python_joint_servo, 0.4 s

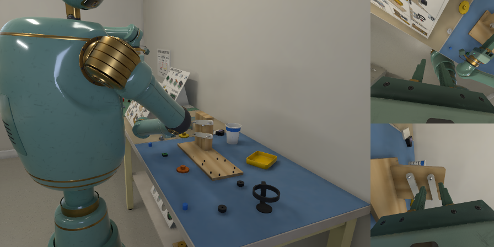R joints 56 -5 -104 74 19 -134 52, 509 21 131, 96 -29 0, 8 27 96, 32. L joints 123 61 -111 118 139 -108 89, 393 286 300, 0 0 -100, 0 -100 0, 32. Torso joints 413. Base. Camera -234 -840 486, 61 73 -30, 77 -64 2
right.servo_j([0.972, -0.083, -1.814, 1.292, 0.327, -2.332, 0.899])
right.gripper.move(0.032)
left.servo_j([2.154, 1.072, -1.929, 2.061, 2.427, -1.878, 1.545])
left.gripper.move(0.032)
torso.move(0.413)
base.move(0.000, 0.000, 0.000)

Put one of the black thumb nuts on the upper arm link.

right.servo_j([0.959, -0.070, -1.793, 1.342, 0.347, -2.367, 0.865])
left.servo_j([2.154, 1.072, -1.929, 2.062, 2.427, -1.877, 1.546])
